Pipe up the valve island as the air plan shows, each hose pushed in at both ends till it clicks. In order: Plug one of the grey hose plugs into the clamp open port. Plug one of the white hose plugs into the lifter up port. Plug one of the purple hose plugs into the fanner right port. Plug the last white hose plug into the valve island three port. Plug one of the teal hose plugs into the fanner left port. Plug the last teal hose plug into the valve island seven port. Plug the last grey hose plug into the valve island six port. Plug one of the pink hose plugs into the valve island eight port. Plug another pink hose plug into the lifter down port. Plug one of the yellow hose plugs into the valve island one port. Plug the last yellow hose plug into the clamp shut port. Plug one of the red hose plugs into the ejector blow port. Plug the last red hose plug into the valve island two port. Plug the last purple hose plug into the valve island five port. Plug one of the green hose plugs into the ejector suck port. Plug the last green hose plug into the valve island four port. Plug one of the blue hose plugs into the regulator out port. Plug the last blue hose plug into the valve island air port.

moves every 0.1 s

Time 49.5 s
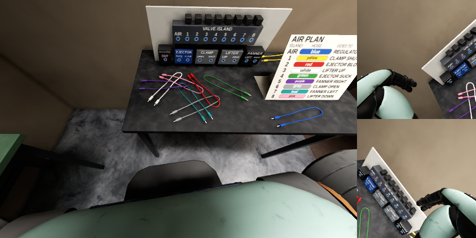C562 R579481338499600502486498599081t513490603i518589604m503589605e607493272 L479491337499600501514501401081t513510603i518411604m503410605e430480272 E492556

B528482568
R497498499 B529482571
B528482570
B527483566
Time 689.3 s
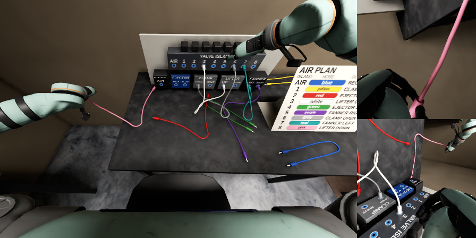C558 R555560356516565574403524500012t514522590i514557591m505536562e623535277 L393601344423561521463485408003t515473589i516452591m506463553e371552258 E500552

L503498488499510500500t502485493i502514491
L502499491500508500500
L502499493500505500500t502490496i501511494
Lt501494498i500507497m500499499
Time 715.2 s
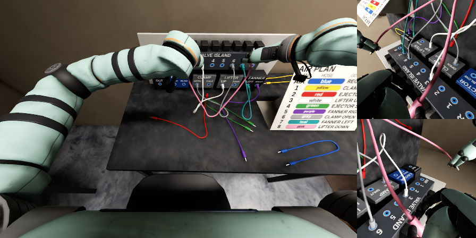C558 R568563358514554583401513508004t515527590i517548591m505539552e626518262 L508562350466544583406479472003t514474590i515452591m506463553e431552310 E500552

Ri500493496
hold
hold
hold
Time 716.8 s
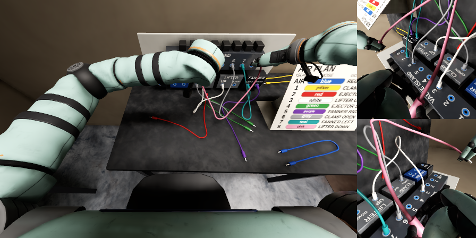C558 R581569359521562575402518513004t515526590i515548591m505539552e626520261 L519563349463541583407479469003t515473590i516452591m506463553e444552310 E500552

R519517503492505497500t500507497i501494497 L520505494502498500500
R516518503492504497500 L519507494502498501500
R513520504492503497500 L519510493503498502500
R510523505492503497500 L517513493503498502500
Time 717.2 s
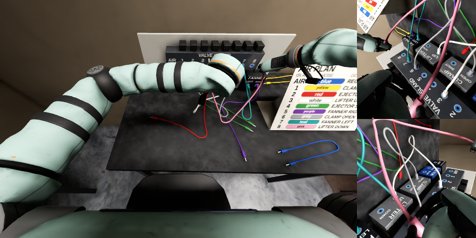C558 R590578360528570566404523516004t515526590i515548591m505539552e626521265 L528567347460537584409479465003t515473590i515452592m506463553e455554309 E500552

R508524505492502497500 L515514494502498502500
R506524504493501497500t501509496i502492496e492504518 L512514494502498501500
R505525504493501497500t501508497i501493497 L509513494502498501500
R503525505493502498500 L506510496
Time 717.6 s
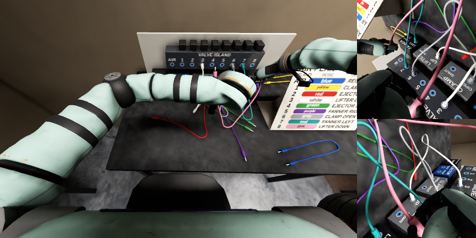C558 R594590363533576557406529516004t515527590i516548591m505539552e622523272 L535573344456533583411478461003t515473590i515452592m506463553e462557307 E500552

R501525505493502498500t501510495i501491495 L504506497501500501500
R500525505493502498500t501508496i502493496 L502503497
R499525505493502498500t501510496i502491495
R498526505493502498500t501511495i502490494
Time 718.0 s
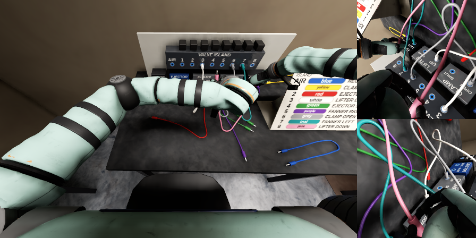C558 R595604365537581545407534515004t515527590i516548591m505539552e618528280 L537576344455532583411477461003t515473590i515452592m506463553e464558306 E500552

R497526505493502498500t501514494i502487493
R495524505494502501500t501515492i502485491
R492523504494502503500t501517491i503484490e487517517
R488518502495501504500t501515492i503486491
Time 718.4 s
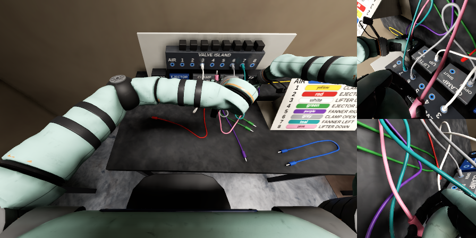C558 R593617368537586535407534514003t515528590i516548591m505539552e613536288 L537577344455532583411477461003t515473590i515452592m506463553e464558306 E500552

R485513500497500505500t502516492i503485491
R486510499498500504500t502515492i503486491
R489505500499501503500t501510495i502490494
R494502499t501507497i502492496
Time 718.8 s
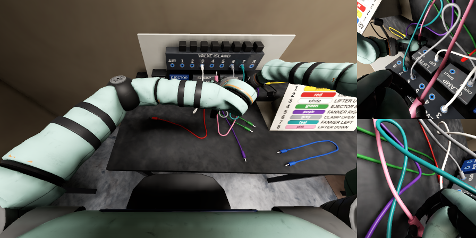C558 R588623368532590531405529513003t514527590i515548592m505539552e610541291 L537577344455532583411477461003t515473590i515452592m506463553e464558306 E500552

hold
Rt501508497i501492496
hold
hold
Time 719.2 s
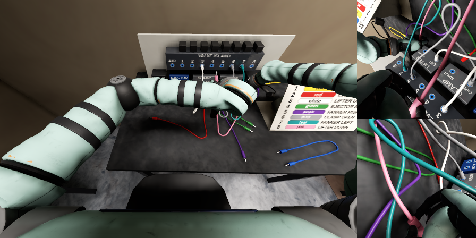C558 R587623368531590531405529513004t514527590i516548592m505539552e610541291 L537577344455532583411477461003t515473590i515452592m506463553e464558306 E500552

hold
Lt500494497i501506496
hold
hold
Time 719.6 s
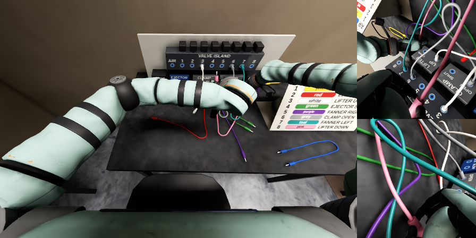C558 R587623368531590531405529513004t514527590i515548592m505539552e610541291 L537577344455532583411477461003t515473589i515452591m506463553e464558306 E500552

hold
hold
hold
R496498501500499501500
R494498504500498501500
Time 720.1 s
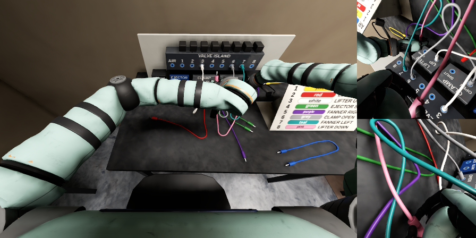C558 R587623369531590531405528513004t514527590i515548592m505539552e610541292 L537577344455532583411477461003t515473589i515452591m506463553e464558306 E500552

R493499507500497502500
R492500509500497503500
R493501511500496503500
R495501510500496503500
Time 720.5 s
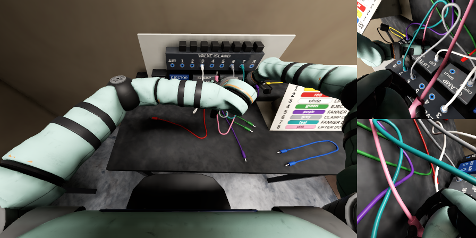C558 R584624374524592532403524507004t514527590i515548592m505539552e607546295 L537577344455532583411477461003t515473589i515452591m506463553e464558306 E500552

R496501509500496503500t501509496
R497501508500496503500
R498500506500497502500e491517506
R499500504500498501500
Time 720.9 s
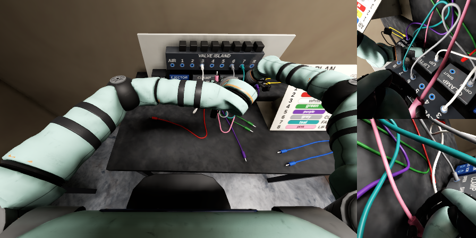C558 R583625378519593532402520501004t514527590i515548592m505539552e603552297 L537577344455532583411477461003t515473589i515452591m506463553e464558306 E500552

hold
hold
hold
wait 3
R500497499
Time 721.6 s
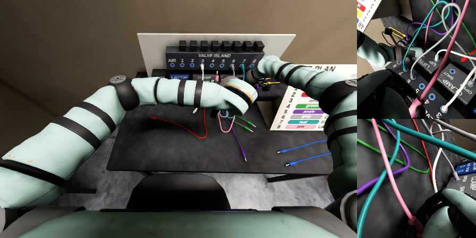C558 R583625378519593532402519501004t514527590i515548592m505539552e602553297 L537577344455532583411477461003t515473589i515452591m506463553e464558306 E500552

hold
hold
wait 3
R499498499
R499498500
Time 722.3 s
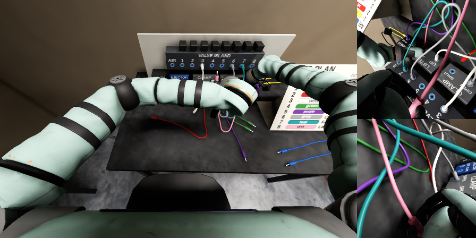C558 R583625378519593532402519501004t514527590i515548592m505539552e602553297 L537577344455532583411477461003t515473589i515452591m506463553e464558306 E500552

R499497501e496508502 Lt499494498
R498497501
R498498501
R499498501
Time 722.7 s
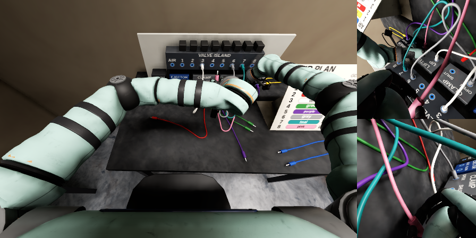C558 R583625379519593532402519501004t514527590i515548592m505539552e601555298 L537577344455532583411477461003t514473589i515452591m506463553e464558306 E500552

R499498500e496508502
R499498500e496509501
R499498501
R499498501
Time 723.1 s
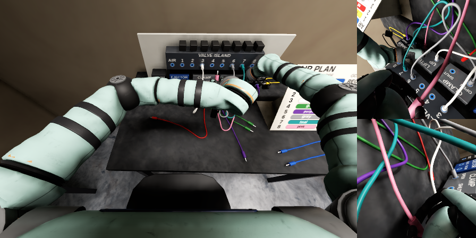C558 R583625380519593532402519501004t514527590i515548592m505539552e600557298 L537577344455532583411477461003t514473589i515452591m506463553e464558306 E500552

R499498501
R499497501
R499497501i502491495
R499498498t501512495i502489494m500499501
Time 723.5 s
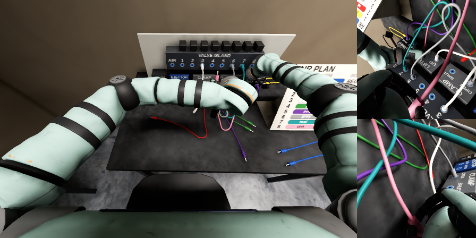C558 R583625381519593532402519501004t515527590i516548592m505539552e599557299 L537577344455532583411477461003t514473589i515452591m506463553e464558307 E500552

R499499498t501513494i502488493
hold
hold
hold
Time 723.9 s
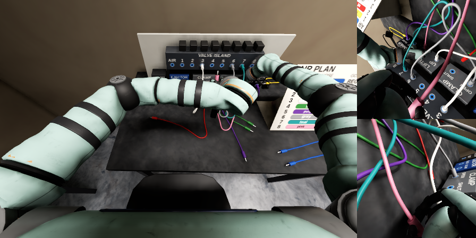C558 R583625381519593532402519501003t515527590i517547592m505538553e600557299 L537577344455532583411477461003t514473589i515452591m506463553e464558306 E500552

hold
Rt501510495i501490494m500500499
Rt500508497i500492496
hold
